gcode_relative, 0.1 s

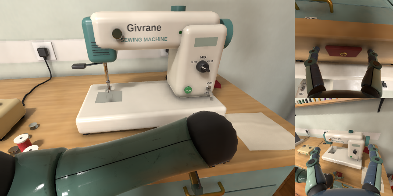R 337 7 394, 44 89 -10, 90 -44 0, 83, tips 0 -50 96, 0 49 97. L 320 141 10, 35 36 -87, -71 70 0, 83, tips 0 50 96, 0 -49 97. Camera 103 55 298, 69 52 -51, 61 -79 0

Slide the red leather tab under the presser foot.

T2 G91 G1 X0.0 Y0.0 Z0.0 A0.0 B0.0 C0.0 S68.2
T2 M100 (thumb) 0.0 -6.0 0.0
T2 M100 (index) 0.0 6.0 0.0
